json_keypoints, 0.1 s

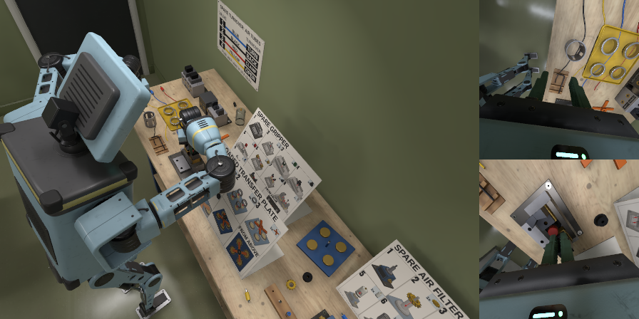R 458 13 98, 0 0 -100, 82 -58 0, 8. L 401 325 172, 1 0 -100, 98 -21 1, 41. Base. Camera -39 -719 1170, 45 42 -79, 73 -68 6
{"right": {"points": [457.7, 12.8, 218.5, 446.6, 21.2, 98.4, 469.3, 5.1, 98.5]}, "left": {"points": [399.9, 325.3, 292.2, 430.8, 318.3, 172.4, 370.7, 331.3, 172.0]}, "base": [0.0, 0.0, 0.000]}

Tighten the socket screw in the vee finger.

{"right": {"points": [457.8, 14.8, 217.4, 440.7, 27.5, 97.4, 475.6, 2.8, 97.5]}, "left": {"points": [400.0, 326.1, 291.9, 430.8, 318.7, 172.2, 370.8, 331.7, 171.7]}}
